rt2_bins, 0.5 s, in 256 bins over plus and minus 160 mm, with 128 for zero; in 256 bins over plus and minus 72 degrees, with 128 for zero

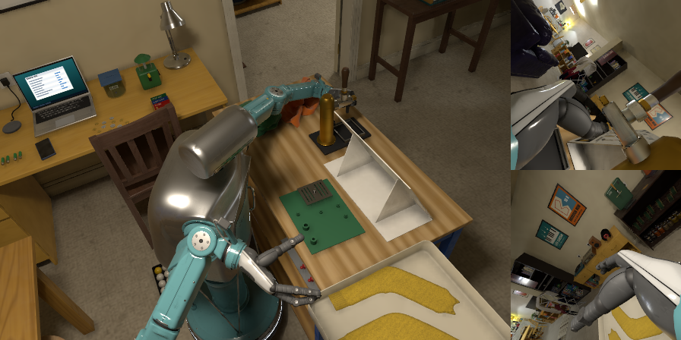R 408 -358 481, 93 37 1, 35 -89 -29, 96, tips 15 -12 123, 21 106 124, 4 106 125. L 483 564 162, 20 -97 16, -98 -20 1, 10, tips 15 -28 125, 16 -62 126, 6 -43 74. Base. Camera 461 -762 1223, -20 65 -73, 98 18 -11

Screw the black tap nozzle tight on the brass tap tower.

0 128 128 128 128 128 128 0 128 128 128 128 128 128 128 128 128 127 128 128 128 127 151 255 130 112 123 131 144 122 128 128 123 128 128 128
